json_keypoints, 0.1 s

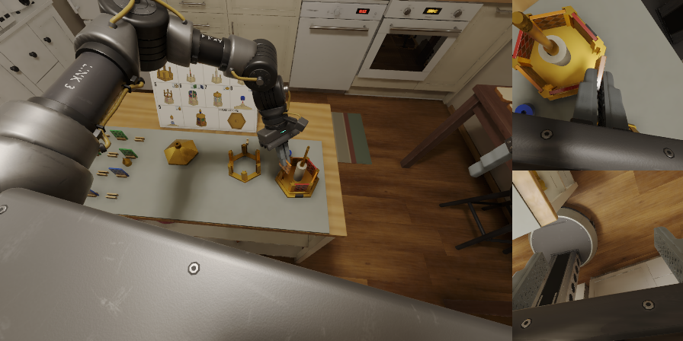R 404 -378 367, 0 0 -100, 0 -100 0, 110. L 478 22 156, -30 -36 -88, -77 64 0, 4. Base. Head 15 59. Camera 116 16 686, 49 13 -86, 26 -97 0
{"right": {"points": [404.0, -378.1, 487.1, 404.0, -313.2, 367.0, 403.9, -443.2, 367.2]}, "left": {"points": [514.0, 64.4, 262.3, 468.8, 29.2, 156.2, 487.1, 13.9, 156.1]}, "base": [0.0, 0.0, 0.000], "head": [0.260, 1.033]}

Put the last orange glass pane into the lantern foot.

{"right": {"points": [403.6, -377.2, 487.6, 403.7, -312.3, 367.5, 403.6, -442.3, 367.6]}, "left": {"points": [507.7, 45.3, 246.8, 461.2, 12.0, 140.9, 475.4, -2.1, 141.0]}, "base": [0.1, 0.0, 0.000], "head": [0.258, 1.033]}
